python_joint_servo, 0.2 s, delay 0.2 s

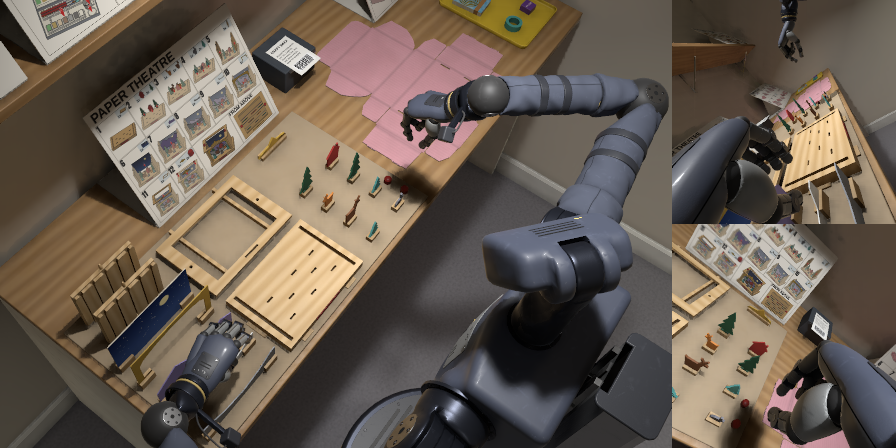R joints -23 97 39 133 78 -72 50, 432 -322 1052, 0 0 -100, 100 1 0, 6, tips 15 32 124, 16 61 126, 6 44 74, -10 40 66, -21 39 60. L joints 20 66 -24 107 130 -59 -70, 447 218 948, 10 -53 -84, -17 83 -54, 31, tips 15 -24 124, 21 -70 126, 4 -70 126, -12 -71 122, -27 -72 109. Torso joints 663. Base. Camera 83 539 2194, 27 -45 -85, -80 -60 7
right.servo_j([-0.407, 1.690, 0.680, 2.318, 1.356, -1.250, 0.869])
right.gripper.move(0.006)
right.move_thumb(0.015, 0.032, 0.124)
right.move_index(0.016, 0.061, 0.126)
right.move_middle(0.006, 0.044, 0.074)
right.move_ring(-0.010, 0.040, 0.066)
right.move_little(-0.021, 0.039, 0.060)
left.servo_j([0.353, 1.154, -0.411, 1.866, 2.275, -1.024, -1.224])
left.gripper.move(0.031)
left.move_thumb(0.015, -0.024, 0.124)
left.move_index(0.021, -0.070, 0.126)
left.move_middle(0.004, -0.070, 0.126)
left.move_ring(-0.012, -0.071, 0.122)
left.move_little(-0.027, -0.072, 0.109)
torso.move(0.663)
base.move(0.000, 0.000, 0.000)

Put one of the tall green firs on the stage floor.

right.servo_j([-0.393, 1.620, 0.668, 2.286, 1.326, -1.277, 0.863])
right.move_thumb(0.014, 0.032, 0.125)
right.move_index(0.015, 0.061, 0.126)
left.servo_j([0.354, 1.154, -0.411, 1.866, 2.275, -1.024, -1.223])
